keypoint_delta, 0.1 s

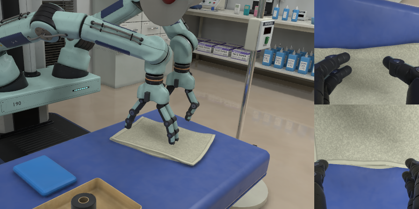R 10 492 1020, 0 100 0, 88 0 -47, 152, tips 0 -91 177, 15 90 178, -15 90 178. L 115 490 1187, 1 100 2, 88 0 -47, 66, tips 0 45 177, 15 -43 178, -15 -44 178. Camera 569, 2 36 93, 100 -7 0

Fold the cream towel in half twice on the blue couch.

R500500500500501500500500499t500500500i500500500m500500500 L500500500496500502504500498t500500500i500500500m500500500
